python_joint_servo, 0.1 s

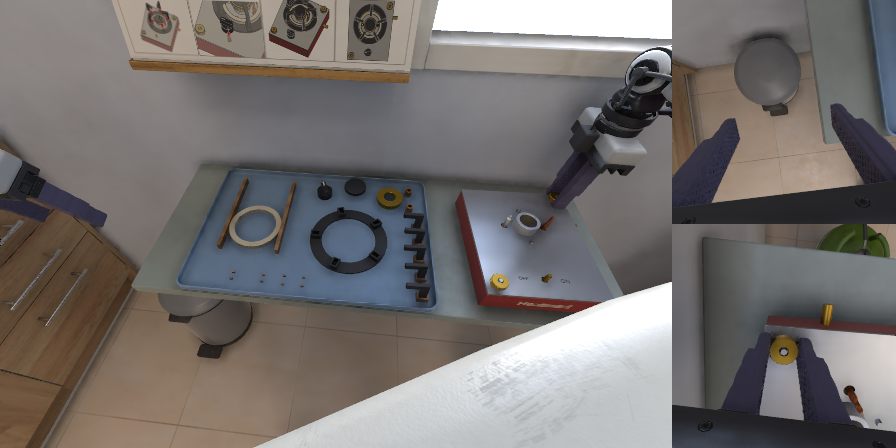R joints 46 83 -52 76 -93 84 -70, 385 -612 68, -1 0 -100, -88 47 1, 27. L joints 95 51 -97 85 -89 70 -171, 590 286 144, 28 -13 -95, -44 -90 0, 93. Torso joints 342. Base. Head -20 52. Camera 140 -26 524, 58 -21 -79, -34 -94 0
right.servo_j([0.805, 1.455, -0.899, 1.331, -1.630, 1.471, -1.226])
right.gripper.move(0.027)
left.servo_j([1.660, 0.896, -1.692, 1.491, -1.557, 1.214, -2.993])
left.gripper.move(0.093)
torso.move(0.342)
base.move(0.000, 0.000, 0.000)
head.move(-0.350, 0.906)

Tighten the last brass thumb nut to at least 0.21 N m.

right.servo_j([0.794, 1.459, -0.890, 1.340, -1.630, 1.463, -0.802])
right.gripper.move(0.021)
left.servo_j([1.660, 0.896, -1.692, 1.490, -1.557, 1.214, -2.994])
head.move(-0.349, 0.904)
